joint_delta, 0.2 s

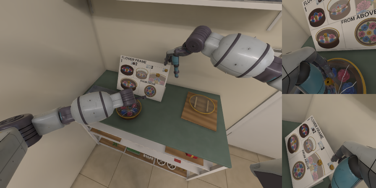R joints 74 62 -61 111 59 -68 36, 694 -296 314, 0 -1 -100, 98 19 0, 83, tips 21 -14 152, 22 125 154, 8 54 93. L joints 65 30 -83 107 21 -85 89, 631 -2 65, 0 -2 -100, -98 -19 0, 17, tips 21 -39 152, 34 -75 154, 8 -77 155. Torso joints 554. Base. Head -9 48. Camera 126 -12 733, 67 -11 -74, -16 -99 0

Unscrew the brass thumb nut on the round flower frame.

R501500500501500499501500t500500500i500504498m500500500 L492451512470493365636485t502482494i498509497m500511495 B500500500
